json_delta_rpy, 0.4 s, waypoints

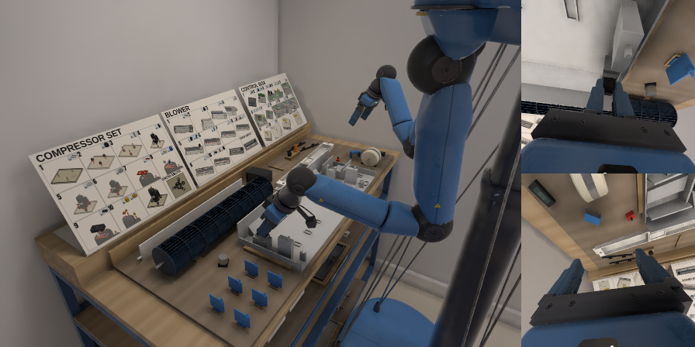R 420 -436 213, 42 -7 -91, 17 99 0, 94. L 429 304 80, 50 1 -87, 1 100 2, 19. Base. Camera -1 940 666, 50 -73 -46, -83 -56 -2

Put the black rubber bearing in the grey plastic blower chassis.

{"right": {"position": {"x": 1.2, "y": 1.6, "z": -0.4}, "rotation": {"roll": -0.1, "pitch": 0.3, "yaw": 0.5}}, "left": {"position": {"x": -1.7, "y": -0.1, "z": -19.2}, "rotation": {"roll": -0.8, "pitch": 1.3, "yaw": 0.1}, "grip": 0.00}, "base": {"forward": 0.4, "left": 0.0, "turn_left": 0.0}}
